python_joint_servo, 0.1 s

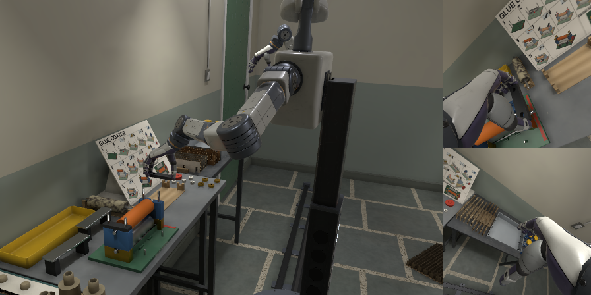R joints 2 69 52 131 86 -112 26, 340 -422 515, 0 0 -100, 100 0 0, 96, tips 15 -12 123, 21 106 124, 4 106 125, -13 107 122, -28 104 102. L joints -5 72 -18 125 31 -57 55, 444 355 197, 2 0 -100, -100 -9 -2, 81, tips 15 -2 125, 21 -97 125, 4 -98 125, -13 -92 122, -28 -93 107. Torso joints 904. Base. Camera -241 1412 701, 37 -88 -30, -91 -40 4
right.servo_j([0.028, 1.212, 0.905, 2.283, 1.509, -1.950, 0.450])
right.gripper.move(0.096)
right.move_thumb(0.015, -0.012, 0.123)
right.move_index(0.021, 0.106, 0.124)
right.move_middle(0.004, 0.106, 0.125)
right.move_ring(-0.013, 0.107, 0.122)
right.move_little(-0.028, 0.104, 0.102)
left.servo_j([-0.084, 1.257, -0.320, 2.184, 0.545, -0.999, 0.963])
left.gripper.move(0.081)
left.move_thumb(0.015, -0.002, 0.125)
left.move_index(0.021, -0.097, 0.125)
left.move_middle(0.004, -0.098, 0.125)
left.move_ring(-0.013, -0.092, 0.122)
left.move_little(-0.028, -0.093, 0.107)
torso.move(0.904)
base.move(0.000, 0.000, 0.000)

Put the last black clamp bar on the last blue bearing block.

right.servo_j([0.028, 1.214, 0.904, 2.282, 1.508, -1.949, 0.450])
left.servo_j([-0.195, 1.390, -0.250, 2.121, 0.613, -0.842, 0.981])
left.gripper.move(0.066)
left.move_thumb(0.017, -0.037, 0.122)
left.move_index(0.020, -0.076, 0.126)
left.move_middle(0.004, -0.085, 0.125)
left.move_little(-0.028, -0.094, 0.107)
